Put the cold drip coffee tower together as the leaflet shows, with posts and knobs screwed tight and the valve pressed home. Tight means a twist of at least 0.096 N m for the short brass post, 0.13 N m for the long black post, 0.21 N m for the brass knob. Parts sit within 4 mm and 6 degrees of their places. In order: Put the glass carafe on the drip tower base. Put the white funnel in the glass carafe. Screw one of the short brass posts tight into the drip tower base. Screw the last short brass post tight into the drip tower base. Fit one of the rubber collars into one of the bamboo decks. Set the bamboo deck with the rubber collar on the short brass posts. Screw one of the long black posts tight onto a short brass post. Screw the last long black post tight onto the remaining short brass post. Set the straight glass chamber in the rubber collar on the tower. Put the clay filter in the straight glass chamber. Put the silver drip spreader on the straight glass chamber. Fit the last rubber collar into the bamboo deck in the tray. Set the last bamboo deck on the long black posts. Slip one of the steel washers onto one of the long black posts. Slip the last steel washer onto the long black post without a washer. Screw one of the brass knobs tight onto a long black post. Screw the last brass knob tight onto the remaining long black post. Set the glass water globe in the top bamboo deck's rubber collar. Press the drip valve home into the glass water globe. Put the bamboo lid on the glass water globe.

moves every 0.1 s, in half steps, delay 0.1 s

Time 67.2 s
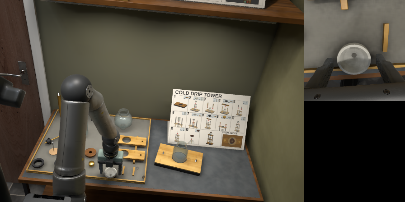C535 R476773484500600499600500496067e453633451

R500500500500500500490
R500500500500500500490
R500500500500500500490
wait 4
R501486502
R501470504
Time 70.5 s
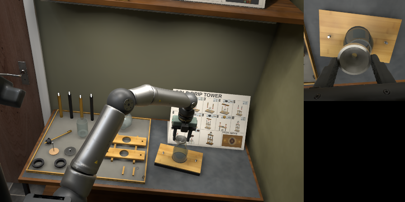C535 R558741514500600499600500496057e487653466

hold
hold
R500500500
hold
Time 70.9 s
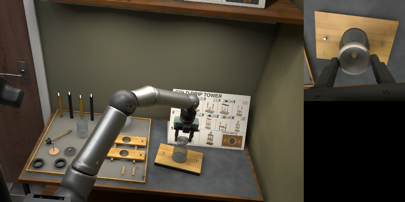C535 R560742515500600499600500496057e489655466

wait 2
R500502500
R500506500
R499510498
R501512498
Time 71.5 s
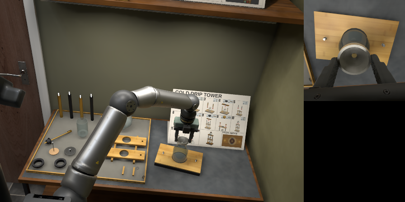C535 R560743515500600499600500496057e489656467

R502514499
R500514500
R500510500
R500508500
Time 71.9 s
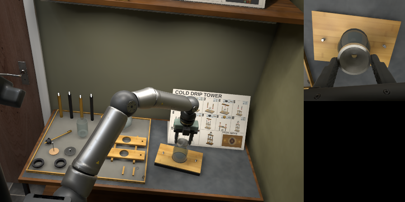C535 R560746515500600499600500496057e490657467

hold
hold
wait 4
R502498499
hold
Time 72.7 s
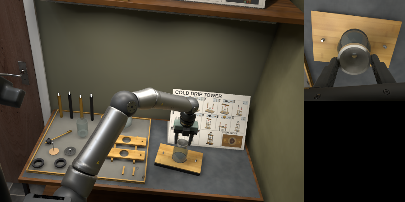C535 R560747515500600499600500496057e490657467

hold
hold
R500504500
R500506500
hold
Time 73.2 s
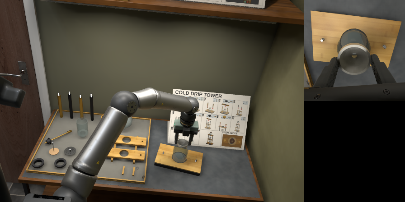C535 R561747515500600499600500496057e490657467

hold
R500504500
R500508500
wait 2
R500504500
R500502500499500498519
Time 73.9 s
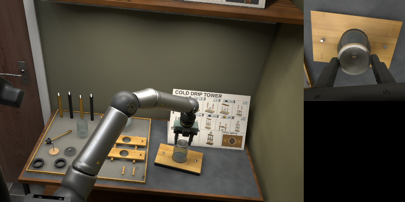C535 R560748515499600500600501496057e491657467

hold
hold
hold
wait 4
R500496500
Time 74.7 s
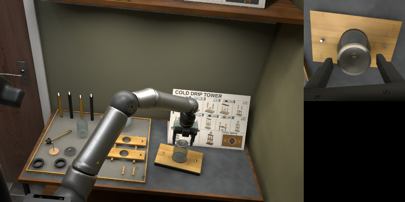C535 R560748515500600499600500496076e490657467

R500484500e499488504
R500470500e499472504
R500458500e501462502
R500452500e499458498
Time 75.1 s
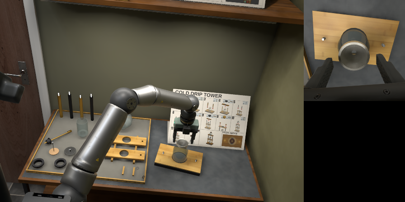C535 R560743515500600499600500496076e490654468

R500452500e499458498
R500458500e502460499
R500464500e502462501
R500464500e501462502
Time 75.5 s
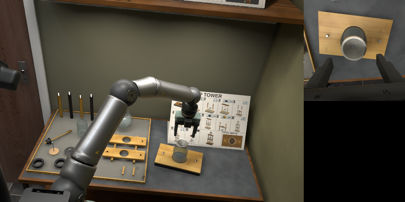C535 R561733515500600499600500496076e490645467

R500462500e501462502
R500460500e500460500
R500462500e500460500
R500472500e503464503
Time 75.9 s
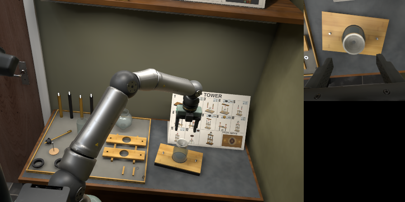C535 R561724515500600499600500496076e490636467

R498488501
R500498500
hold
hold
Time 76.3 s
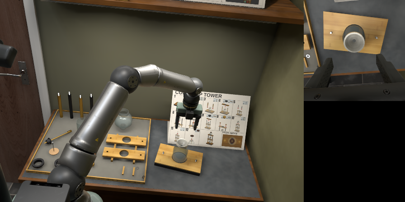C535 R560722515500600499600500496076e490631468

R500498500
R498498501
R485500506
R467500515500500500503
R444498525
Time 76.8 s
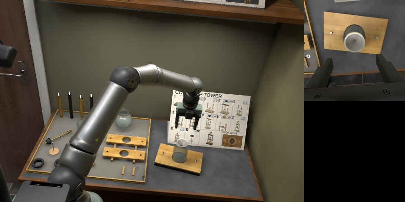C535 R559722515500600499600500496076e489631468

R425498530500500500492
R416498534
R415498539501500502494
R417498538
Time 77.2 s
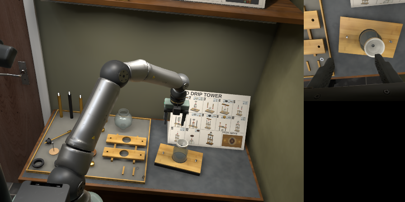C535 R544721522500600500600500496071e480627469

R417498538
R415500537
R415500537500502500496e449492509
R416498534
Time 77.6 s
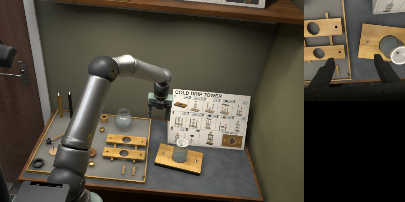C535 R528721529500600500600500496068e470624470

R416500534
R418500536
R416498536500500500496
R415498537
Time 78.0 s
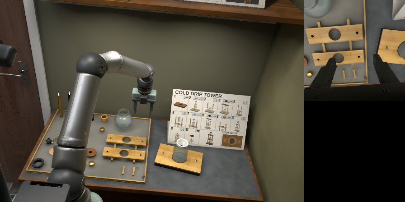C535 R507721538500600500600500495064e460623471

R416498536
R416498536
R415498537500500500495
R415498537
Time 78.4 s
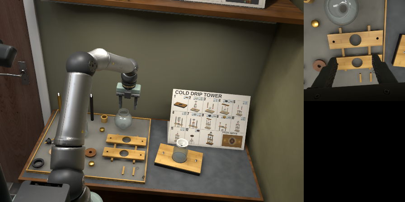C535 R488721546500600500600500495060e451623472

R416500536e460514513
R419502538
R422502543501500502495
R423502547
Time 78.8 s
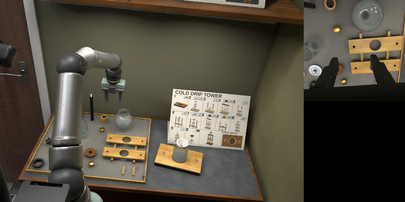C535 R470721554500600500600500495055e443627475

R424504549
R422504549
R424506551500500500495
R426504550
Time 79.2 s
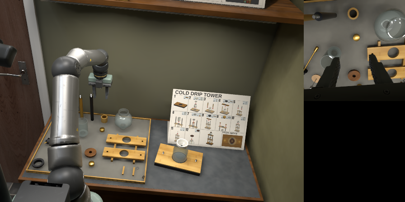C535 R453721565499600500600501495050e437634480

R424504551
R424504551
R424506551500500500497
R437516543
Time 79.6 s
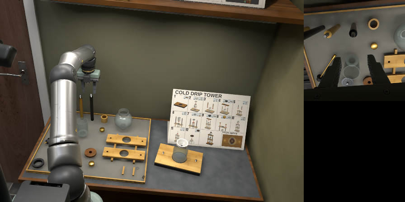C535 R436722576500600499600500495045e432647487

R453528535
R471530524
R485526514
R494514508
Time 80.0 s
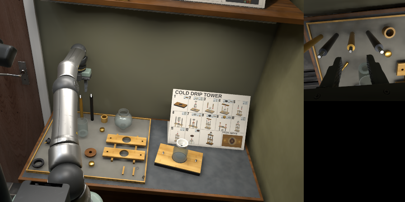C535 R425727584500600499600500495042e431663494

R499506502
hold
hold
R498510501500498500497
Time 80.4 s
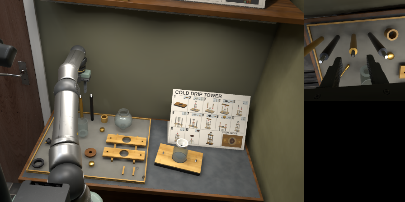C535 R424729585500600499600500495042e432666495

R498522501500498500493
R498534499
R497542497
R499546498
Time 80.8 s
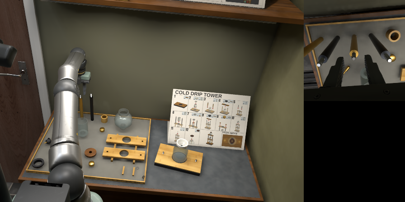C535 R424732585500600499600500496035e431667495

R502546499
R501544502
R498542501
R500536500
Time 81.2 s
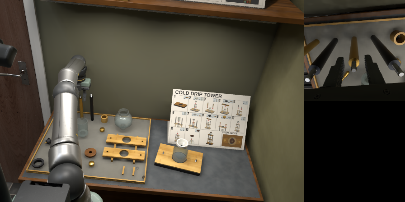C535 R424743584500600499600500496035e430670495

R500526500
hold
R500504500
R500500500
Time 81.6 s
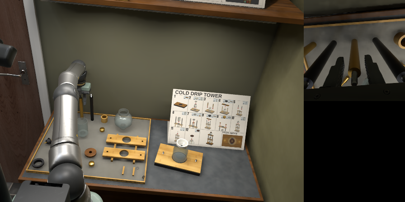C535 R424749584500600499600500496035e430673496

hold
R500500500500500500495
hold
R500500500500500500495
hold
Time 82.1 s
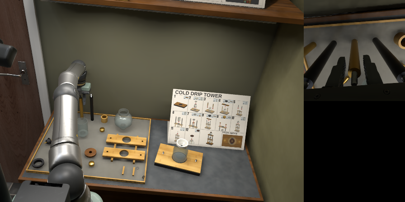C535 R424749584500600499600500496030e430673496

R500500500500500500495
hold
R500500500500500500495
hold
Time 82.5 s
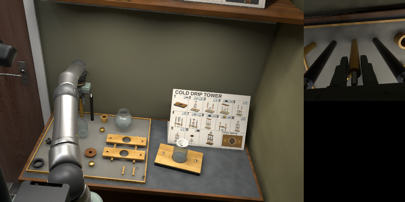C535 R424749584500600499600500496021e430673496

R500500500500500500495
hold
R500500500500500500495
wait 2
R500488500
R499474498
R501458496
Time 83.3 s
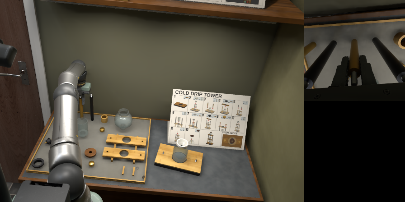C535 R424748584500600499600500496018e430673496

R502444493e491458488
R506432482
R508424469
R512420460
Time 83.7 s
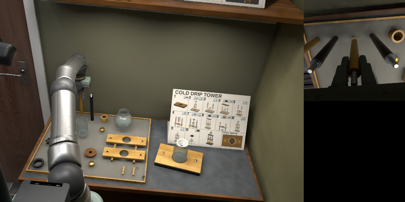C535 R424737582500600499600500496018e428663493

R512418460
R516422459
R522430457500498500500
R541452458500488500500
